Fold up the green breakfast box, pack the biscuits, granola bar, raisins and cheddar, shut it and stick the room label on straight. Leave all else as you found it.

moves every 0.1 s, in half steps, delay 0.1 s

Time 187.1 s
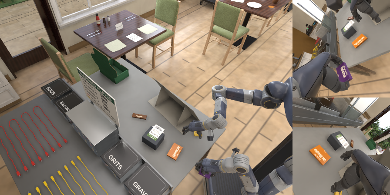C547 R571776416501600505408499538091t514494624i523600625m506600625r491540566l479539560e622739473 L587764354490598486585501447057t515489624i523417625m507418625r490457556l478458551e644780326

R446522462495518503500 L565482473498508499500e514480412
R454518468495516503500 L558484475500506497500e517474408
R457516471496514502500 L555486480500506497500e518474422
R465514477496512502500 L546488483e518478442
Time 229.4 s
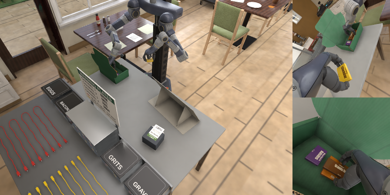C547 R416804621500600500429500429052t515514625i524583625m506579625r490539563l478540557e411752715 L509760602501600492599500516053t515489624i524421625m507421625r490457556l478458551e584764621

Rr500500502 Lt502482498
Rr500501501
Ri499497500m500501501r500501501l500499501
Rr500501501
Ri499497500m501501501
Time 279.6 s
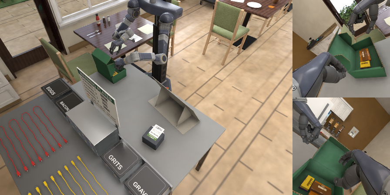C547 R430760625461584461440445441047t515516624i523578625m506578625r490540566l479539560e426770715 L443764578476597510590526464000t515459625i523450626m506450625r490460566l479461560e533756600

R505506504 Lt505466481i495517492m498516490r500500497l501500497
Li495517492r500500497
Lt503473486i496513493m497512492r500500497l501499498
Lt504471483i494515492m498514491r500500497l500500498
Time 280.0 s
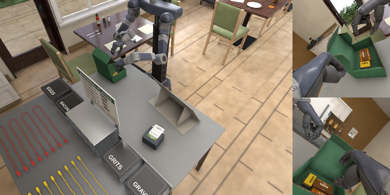C547 R431761626460583461441444442047t515516624i523578625m506578625r490540566l479539560e428772718 L443764578476597510590526465000t516454623i525452625m506452624r490460562l479460556e533757600

Rt500501500i500499500m501499500 Lt504470483m498514491r500500497l500500498
R494480495498500503500t500510500i500490500m501490500 L502498501i493512494r500500497l500500498
R481454482494500508500t500506500i500498500m500498500l500500499 Lt504475485l500499498
R468430472488500511500t500500501m500499500 Lr500499498l500499498
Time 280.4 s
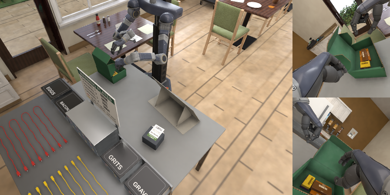C547 R430758625459582460442443442037t515521624i523573625m507572625r490540566l479539560e427771717 L443764578476597510590526465000t516450621i525453624m506454623r490460559l479460554e533757600

R460412463485500516500t500503500i500496500m500496500e466456468 Ll500499498
R451412456483500518500i500496500m500495500e464452471
R444426448483500518500t500505500i500496500m500495500l500500501e469458478 Lr499499499l500499499
R443464447486500514500t500507499i500498500m500497499l500500501 Ll500499499
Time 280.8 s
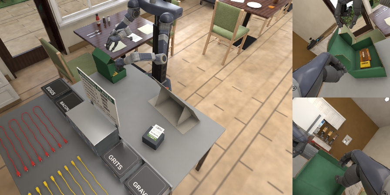C547 R420741615450572452449431449031t515524624i523570625m506569625r490540566l479539559e421763710 L443764578476597510590526465000t516450621i525453624m506454623r490459557l478459552e533756600

R446508452490498510500t501518495i499491498m499492497r500501498l500501498 Lr499499499
R456532462492498507500t500500499i500501500m499500500r499500500l500501500 Lr500498499
R469534475495500503500t500496501i501501500m500501501r500500501l500500501
R484522488t499496503i501499501m501499502l500499501
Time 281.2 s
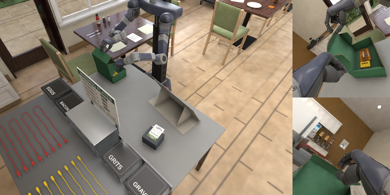C547 R409743604446565447454424454022t515530623i523568625m506566625r490540566l479540559e419761710 L443764578476597510590526465000t516450621i525453624m506454623r490457556l478458551e533756600

R495508496t500500502i500497501
Rt500504500i500496500m500495500
Rt500506500i500495500m500494500
Rt500506500i500495500m500495500
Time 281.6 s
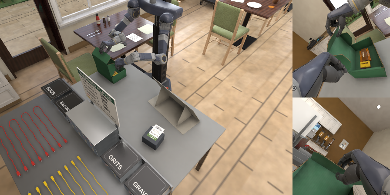C547 R408744604446565447454424454015t515532624i524563625m506561625r490540566l478539560e419762711 L443764578476597510590526465000t516450621i525453624m506454623r490457556l478458551e533757600

Ri500495500m500495500
Rt500505500i500495500m500494500
Rt500505500i500495500m500495500
Rt500506500i500495500m500495500
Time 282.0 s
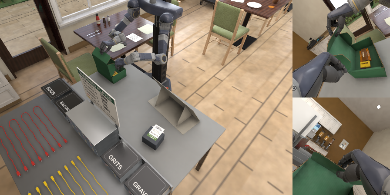C547 R408744604446565447454424454004t515538625i524558626m507555626r490540566l478539560e419762711 L443764578476597510590526465000t516450621i525453624m506454623r490457556l478458551e533757600

R502500504499500502500t500501500i500494500m500499500
R508504509496500505500t500504499i500497500m500497499
R519510518490500510500t501518493i498493497m499491495r500500498l501501499e508518522
R531522532485500516500t503531485i497488493m498485491r500500497l501500497e519534538
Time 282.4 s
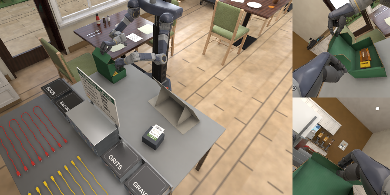C547 R409744605444562445456422456000t515539625i524554626m507554626r490540566l478539559e420763712 L443764578476597510590526465000t516450621i525453624m506454623r490457556l478458551e533756600

R542534541481500521500t505537480i496484492m498482489l501500497e531548551
R547540547478500521500i496484492r500500497l501500497e539552557
R548544549477500523500r500500497e540546560
R544550545478500521500m498481489r500500497l500500498e536534554
